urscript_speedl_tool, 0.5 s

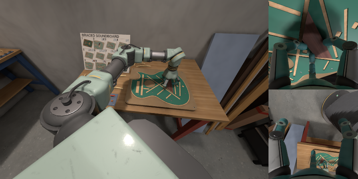R 428 310 -73, 0 100 0, -91 0 42, 142, tips 0 -82 147, 71 41 147, -71 41 147. L 253 502 473, 8 100 3, 99 -8 -12, 42, tips 0 37 135, 19 -16 131, -19 -16 131. Base. Head 45 50. Camera 530, 0 77 64, 100 0 0

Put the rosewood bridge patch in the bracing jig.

speedl(in_tool([0.000, 0.000, 0.000, 0.00, 0.00, 0.00]), a=5) # right
rq_move(0) # right
set_thumb([0.000, 0.000, 0.000]) # right
set_index([0.000, 0.000, 0.000]) # right
set_middle([0.000, 0.000, 0.000]) # right
speedl(in_tool([-0.009, 0.003, 0.007, -0.04, -0.05, 0.00]), a=5) # left
rq_move(208) # left
set_thumb([0.000, 0.000, 0.000]) # left
set_index([0.000, 0.000, 0.000]) # left
set_middle([0.000, 0.000, 0.000]) # left
set_base([0.000, 0.000, 0.000])
set_head([0.00, 0.00])
